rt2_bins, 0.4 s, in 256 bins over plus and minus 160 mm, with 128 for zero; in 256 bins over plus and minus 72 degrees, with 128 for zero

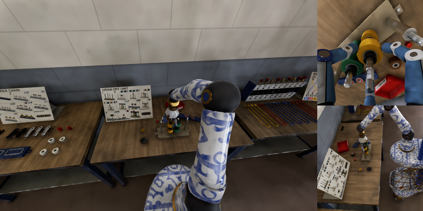R 503 16 996, 0 1 -100, 93 36 0, 51, tips 0 -34 146, 29 16 146, -29 16 146. Base. Camera 23 144 1621, 73 -6 -68, -8 -100 0

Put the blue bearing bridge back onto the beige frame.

0 127 127 177 128 128 128 76 128 110 128 144 138 128 112 137 128 128 128 128
